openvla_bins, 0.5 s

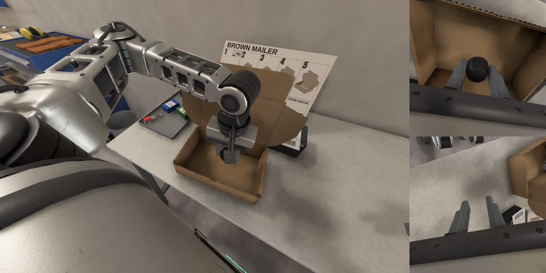R 352 163 216, -41 38 83, -73 -68 -5, 30. L 65 52 404, 3 61 79, -92 -29 26, 38. Base. Head 36 48. Camera 1280, 0 -67 -74

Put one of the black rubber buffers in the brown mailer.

128 128 128 128 128 128 70 166 152 137 128 128 128 67 128 128 128 128 128
